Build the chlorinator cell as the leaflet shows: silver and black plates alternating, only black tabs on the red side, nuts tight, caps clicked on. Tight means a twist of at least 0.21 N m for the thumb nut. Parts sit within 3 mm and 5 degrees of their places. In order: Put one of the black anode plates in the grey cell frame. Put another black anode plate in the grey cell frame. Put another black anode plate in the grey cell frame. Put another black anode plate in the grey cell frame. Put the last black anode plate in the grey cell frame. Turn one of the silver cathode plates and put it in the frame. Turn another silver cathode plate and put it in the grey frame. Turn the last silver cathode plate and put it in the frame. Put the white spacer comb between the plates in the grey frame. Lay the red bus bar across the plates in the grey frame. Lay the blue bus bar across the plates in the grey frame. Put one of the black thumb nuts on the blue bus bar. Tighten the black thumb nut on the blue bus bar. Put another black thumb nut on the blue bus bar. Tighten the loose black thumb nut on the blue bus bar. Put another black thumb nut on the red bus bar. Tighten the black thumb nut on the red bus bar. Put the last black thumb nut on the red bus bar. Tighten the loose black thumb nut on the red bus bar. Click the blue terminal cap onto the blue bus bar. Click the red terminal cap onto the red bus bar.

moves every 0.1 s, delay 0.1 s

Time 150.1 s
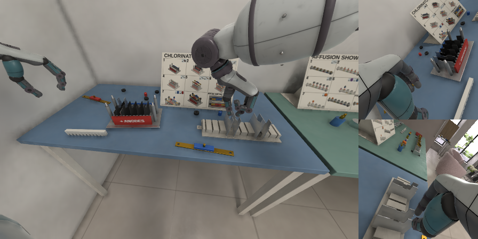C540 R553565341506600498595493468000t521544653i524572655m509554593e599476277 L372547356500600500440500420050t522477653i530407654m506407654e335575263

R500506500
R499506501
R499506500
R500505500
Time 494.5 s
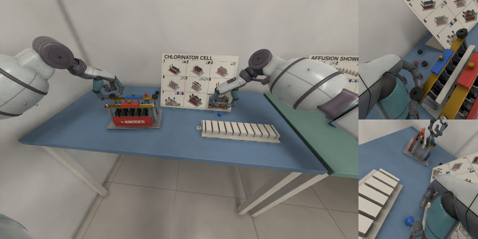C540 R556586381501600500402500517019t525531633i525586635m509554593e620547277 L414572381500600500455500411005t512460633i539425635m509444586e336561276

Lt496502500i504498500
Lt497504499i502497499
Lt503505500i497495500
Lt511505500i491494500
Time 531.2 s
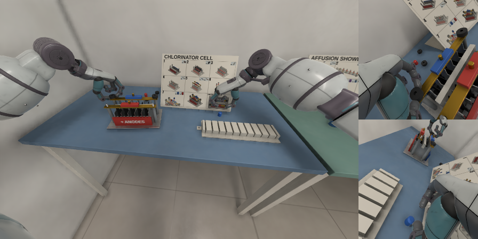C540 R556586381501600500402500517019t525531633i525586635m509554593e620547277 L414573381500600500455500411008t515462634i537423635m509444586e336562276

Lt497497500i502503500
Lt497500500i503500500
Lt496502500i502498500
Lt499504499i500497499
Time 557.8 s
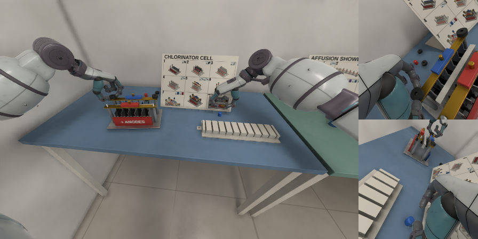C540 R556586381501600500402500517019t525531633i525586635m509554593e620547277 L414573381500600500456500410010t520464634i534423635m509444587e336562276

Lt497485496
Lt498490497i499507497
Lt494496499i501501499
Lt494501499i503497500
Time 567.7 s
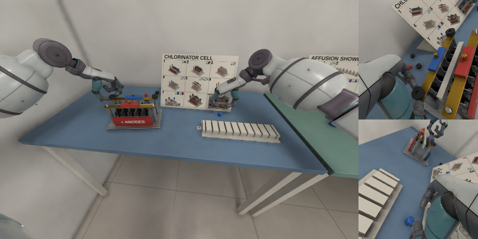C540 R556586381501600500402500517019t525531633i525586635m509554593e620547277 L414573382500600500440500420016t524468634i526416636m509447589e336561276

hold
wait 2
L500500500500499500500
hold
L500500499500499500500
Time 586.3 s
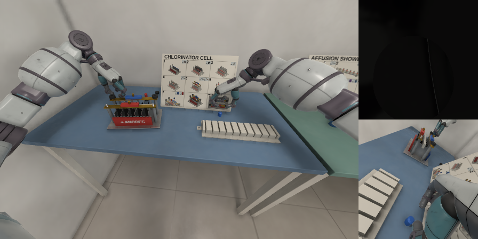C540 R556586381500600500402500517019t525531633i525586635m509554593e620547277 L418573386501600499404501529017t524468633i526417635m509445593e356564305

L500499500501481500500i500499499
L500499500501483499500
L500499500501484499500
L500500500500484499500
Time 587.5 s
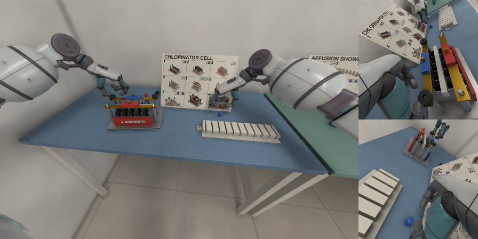C540 R556586380501600500402500517019t525531633i525586635m509554593e620547277 L418573387501600500407501464017t522468633i526416635m509445593e340551287

L501499500501489500500
L501499500501489500500t505498500
L501499499500504500500t506498500
hold
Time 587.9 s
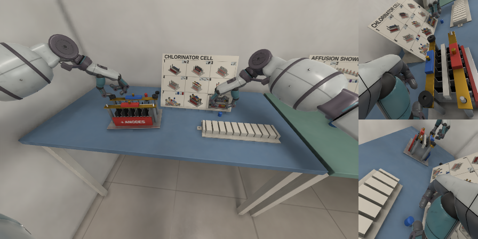C540 R556586380501600500402500517019t525531633i525586635m509554593e621547277 L417573387501600500413501450018t521468634i526416635m509445593e336543283

Lt507498499
hold
Lt506498499
Lt506503500i500496500e503514502
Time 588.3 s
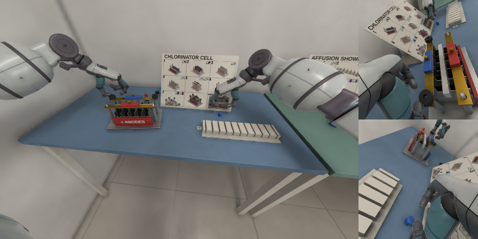C540 R556587380501600500402501517019t525531633i525586635m509554593e620547276 L417573387501600500410501457017t524468633i526416635m509445593e337544284

L502499498500502500500t506507500i499493500
L502500498500504500500t505509502i498491502
L501499498500504501500t505510502
L501500498500504501500t503508502
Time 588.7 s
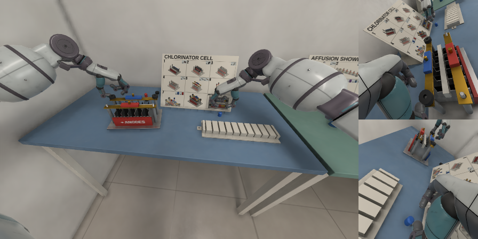C540 R556587380501600500402501517019t525531633i525586635m509554593e620547277 L417573387502600500409501459027t526474634i525409635m509445593e339549286

L501500499500504501500t501505501
L501500500500504500500t499501501
L500500501500504500500t496497500
L500500500500505500500t496496499
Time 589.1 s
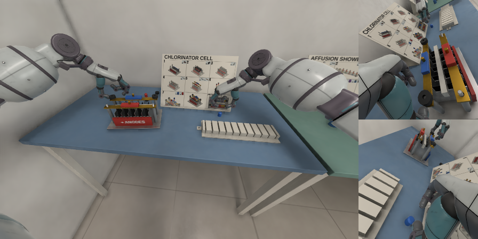C540 R556587381501600500402500517019t525531633i525586635m509554593e620547277 L418573387501600500407501465036t529482636i524406637m509445593e340552288

L500500500500504500500t497497499
Lt498498500
hold
hold
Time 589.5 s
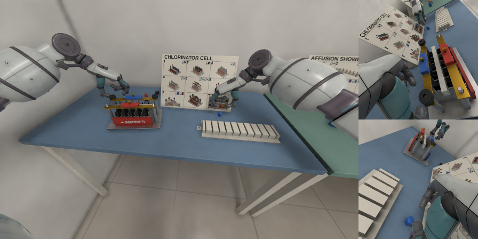C540 R556587381501600500402500517019t525531633i525586635m509554593e620547277 L418573387501600500405501469032t524478635i524406637m509445593e341554289

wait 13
L500500500500498500500
L500500500500495500500
L500500500500493500500
L500500500500492500500
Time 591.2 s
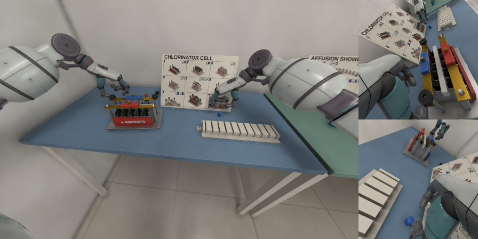C540 R556587381501600500402500517019t525531633i525586635m509554593e620547277 L418573387501600500406501465031t524477636i524406637m509445593e340553288

L499500500500491500500
L500500500501491500500
L500500500501491500500
L501499500500492500500
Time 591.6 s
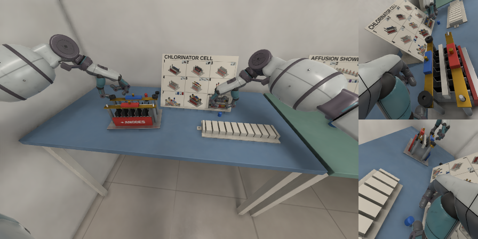C540 R556587381500600500402500517019t525531633i525586635m509554593e620547277 L417573387500600500411501454031t523477636i524406637m509445593e338547285

L501499500500493500500
L501500500500495499500
L500500500t502500499
L500500500500501500500
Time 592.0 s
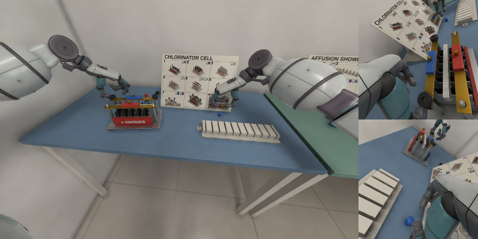C540 R556587381501600500402500517019t525531633i525586635m509554593e620547277 L417573387501600500416501446032t522478636i524406637m509445593e336543282

Lt503500499
hold
Lt503499499
Lt503499500
L501499499500501500500e501505502
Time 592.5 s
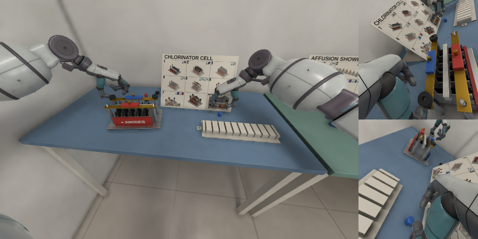C540 R556587381501600500402501517019t525531633i525586635m509554593e620547277 L417573387501600500415501447032t523478635i524406637m509445593e336543282

L501499499500507501500e506519508
L501500499500514501500
L501499501500518500500
L501500500500520500500
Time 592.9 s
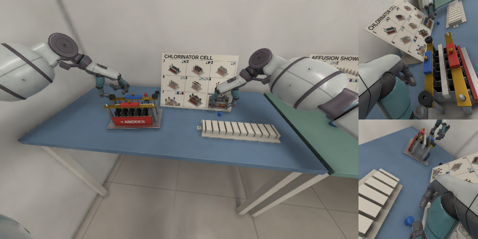C540 R556586380501600501402500517019t525531633i525586635m509554593e620547277 L417572387500600500409501459031t525477635i524406637m509445593e338548285

L501500500500520500500t499500500
L500500500499520500500t498500500
L500500500499514501500
hold
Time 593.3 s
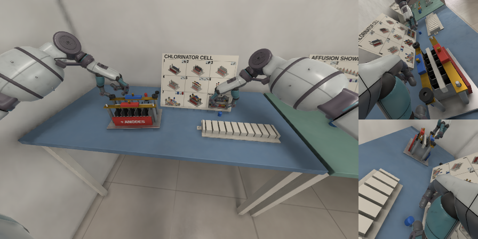C540 R556586380501600500402501517019t525531633i525586635m509554593e620547277 L417572386501600500401501485031t524477635i524406637m509445593e344557293

hold
L500500499500501500500
hold
hold
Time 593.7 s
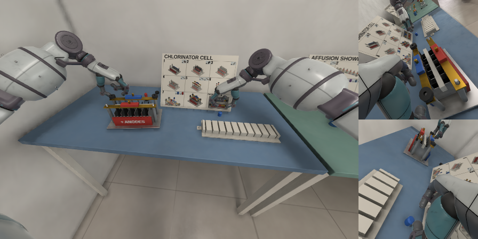C540 R556586380501600500402500517019t525531633i525586635m509554593e620547277 L417572387501600500401501488031t524477635i524406637m509445593e346559295

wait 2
L500500500t500497498i501503498
Lt500495498i501505498
Li501505499
Li500504500
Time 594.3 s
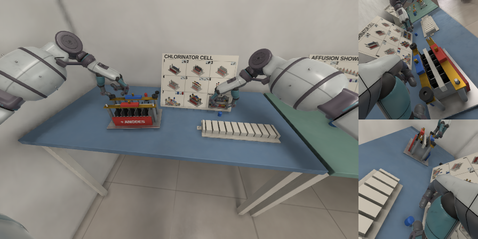C540 R556586380501600500402500517019t525531633i525586635m509554593e620547277 L417572387501600500401501488026t524474634i525410635m509445593e346559295

Li500505500
Lt500497500i500505500
Lt500496500i500505500
Lt500496500i500505500
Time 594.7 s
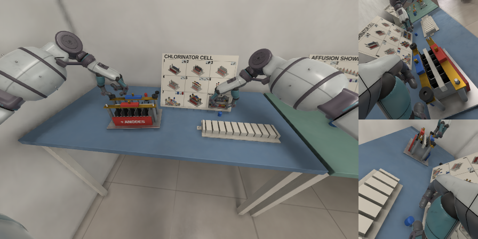C540 R556586380501600500402500517019t525531633i525586635m509554593e620547277 L417572387501600500401501488020t524471633i525415635m509445593e346559295

Lt500497500i500505500
Lt500497500i501505500
Lt500497500i501505500
Lt500497500i501505500
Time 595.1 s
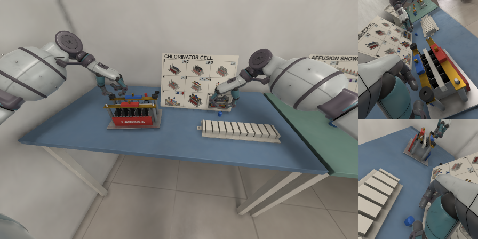C540 R556586380501600500402500517019t525531633i525586635m509554593e620547277 L417572387501600500401501488013t524467634i526421635m509445593e346559295

Lt500497500i500505500
Lt500496500i500505500
Lt500496500i500505500
Lt500496500i501505500
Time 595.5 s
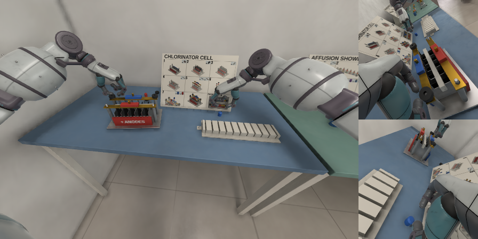C540 R556586380501600500402500517019t525531633i525586635m509554593e620547277 L417572387501600500401501488006t524463634i527428635m509445593e346559295

Lt500496500i501505500
Lt500495499i501505500
Lt500495499
Lt500495500i500502500
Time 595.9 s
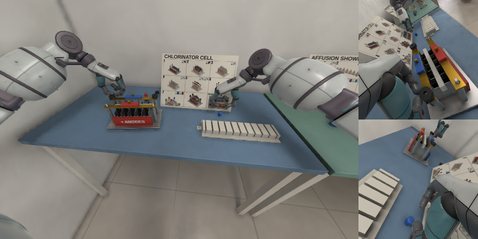C540 R556586380501600500402500517019t525531633i525586635m509554593e620547277 L417572387501600500401501488000t524458634i528434636m509445593e346559295

Lt501495500
Lt501495500
Lt501495500
Lt501494499
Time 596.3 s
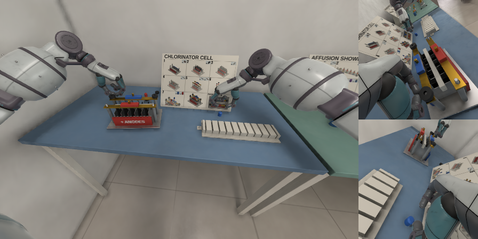C540 R556586380501600500402500517019t525531633i525586635m509554593e620547277 L417572387501600500401501488000t524454634i528435636m509445593e346559295

Lt501498498i500502499m500500499
Lt501496497i501505497m500500497
L500500500t501493496i501508496m500501496
Lt502492496i502508496m500500496
Lm500500496
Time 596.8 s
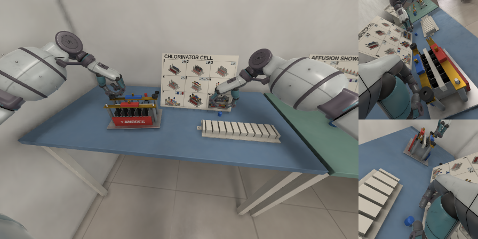C540 R556586380501600500402500517019t525531633i525586635m509554593e620547277 L417572387501600500401501488000t523451633i528436635m509446590e346559295

Lt502492496m500500496
Lm500500496
Li500506497m500500496
Lm500500496
